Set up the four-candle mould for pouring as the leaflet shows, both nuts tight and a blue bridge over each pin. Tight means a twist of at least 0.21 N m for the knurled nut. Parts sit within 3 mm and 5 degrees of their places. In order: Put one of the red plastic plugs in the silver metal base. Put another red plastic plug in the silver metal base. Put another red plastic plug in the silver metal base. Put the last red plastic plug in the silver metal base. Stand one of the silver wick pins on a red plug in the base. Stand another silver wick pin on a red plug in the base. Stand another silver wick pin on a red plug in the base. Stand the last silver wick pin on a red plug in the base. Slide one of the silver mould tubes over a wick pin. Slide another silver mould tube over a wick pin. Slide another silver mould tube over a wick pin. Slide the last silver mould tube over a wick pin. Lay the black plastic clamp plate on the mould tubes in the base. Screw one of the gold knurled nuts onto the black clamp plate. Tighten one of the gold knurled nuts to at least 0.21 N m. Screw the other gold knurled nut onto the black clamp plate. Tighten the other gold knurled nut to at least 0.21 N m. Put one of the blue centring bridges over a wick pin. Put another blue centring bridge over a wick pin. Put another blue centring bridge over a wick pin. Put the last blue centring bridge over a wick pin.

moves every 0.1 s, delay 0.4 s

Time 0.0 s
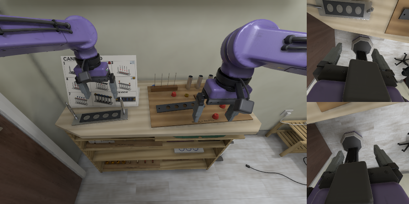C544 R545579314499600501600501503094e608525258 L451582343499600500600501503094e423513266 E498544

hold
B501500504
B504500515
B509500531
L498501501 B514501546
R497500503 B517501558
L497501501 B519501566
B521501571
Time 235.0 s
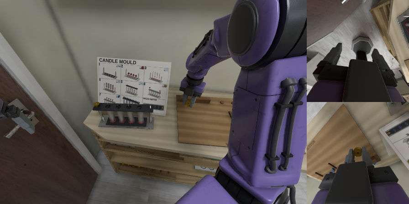C543 R537610362501600499412501548027e535509291 L398583299499600500583501556094e416513219 E466543

R431486496499478501500
R446493497500483501500
R464500498500489501500
R481504499500494500500
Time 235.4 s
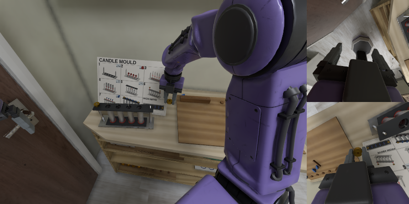C543 R514604361501600499403501524027e529509289 L398582299499600500583501556094e416513219 E466543

hold
hold
hold
hold
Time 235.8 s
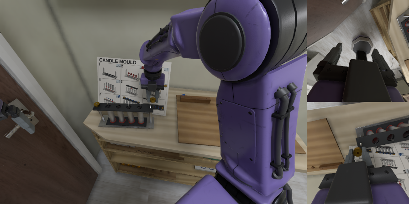C543 R498602360501600499400501507027e526511290 L398583299499600500583501556094e416513219 E466543

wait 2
R500501500
R500503500
R500505500
R500507500
R500507500
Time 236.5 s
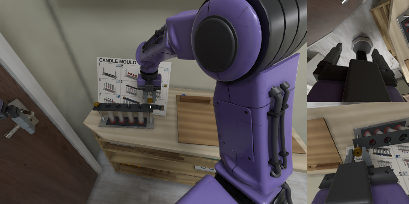C543 R496603360501600499400501505027e526511291 L398582299499600500583501556094e416513219 E466543

R500507500
R500507500
R500507500
R500507500
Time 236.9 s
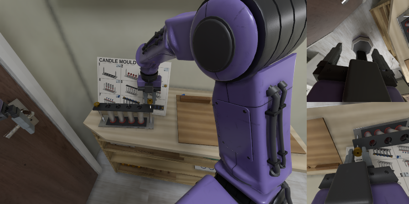C543 R496605360501600499400501505027e525511291 L398582299499600500583501556094e416513219 E466543

R500508500
R500508500
R500508500
R500507500
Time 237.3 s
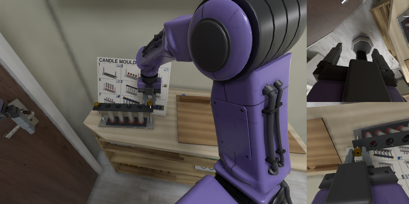C543 R496607360501600499400501505027e525512292 L398582299499600500583501556094e416513219 E466543

R500508500
R500508500
R500506500
hold
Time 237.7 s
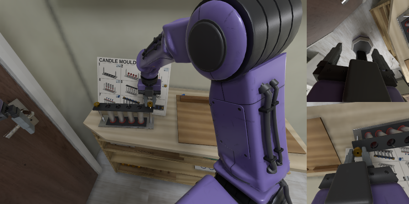C543 R496610360501600499400501505027e524512293 L398582299499600500583501556094e416513219 E466543

R500502500500500501500
hold
hold
hold
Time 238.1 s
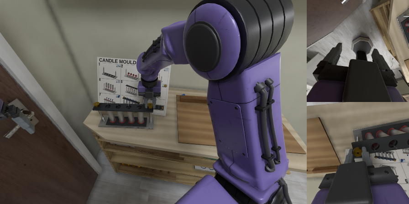C543 R496612360501600499400501505027e524513294 L398582299499600500583501556094e416513219 E466543

R499501500500512501500
R499501500500526500500
R499501500500545500500e481505491
R499501500500558500500
R499501500500567500500e481505491
R498501500500572500500e489503495
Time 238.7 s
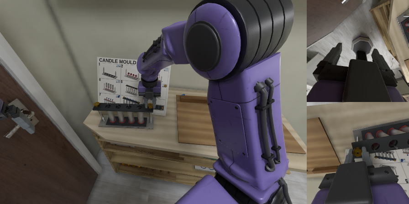C543 R496612360501600499401501510027e523513294 L398582299499600500583501556094e416513219 E466543

R498501500500574500500e494502498
R498501501500574500500e499501500
R497501501500574500500e499501500
R497501501500574500500e498501499
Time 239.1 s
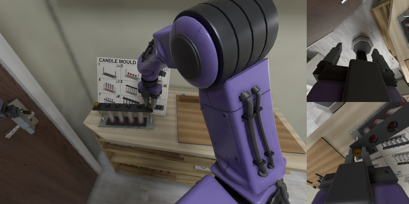C543 R496612360500600499424501565027e517514291 L398582299499600500583501556094e416513219 E466543

R497501502500574500500e499500500
R497501502500574500500e501500501
R497501502500574500500e501500501
R497501503500574500500e499500500
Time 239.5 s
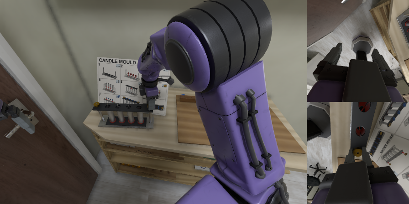C543 R496612360499600499493501600027e517515291 L398582299499600500583501556094e415513219 E466543

R497500503501575500500e500500500
R498500504501575500500e499500500
R498500504501574500500e500500500
R499500504501574500500e499500500
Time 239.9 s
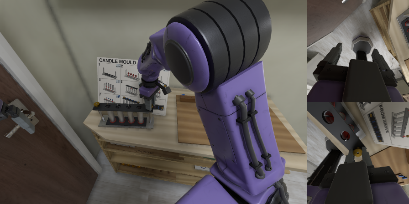C543 R496612360499600499567501574027e517515291 L398582299499600500583501556094e415513219 E466543

R499501504501574500500e501500500
R500501504501574500500e499500499
R500501504501574500500e500500500
R500501504501574500500e499500499
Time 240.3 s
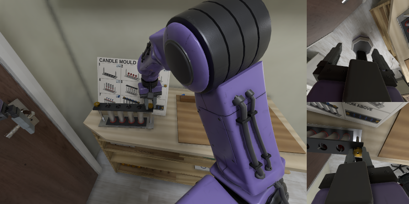C543 R496612360500600500600500504027e517515291 L398582299499600500583501556094e416513219 E466543

R501500504501575499500e500500500
R501500503501575499500e499500499
R501500503501574499500e501500500
R501500503500572499500e497501499
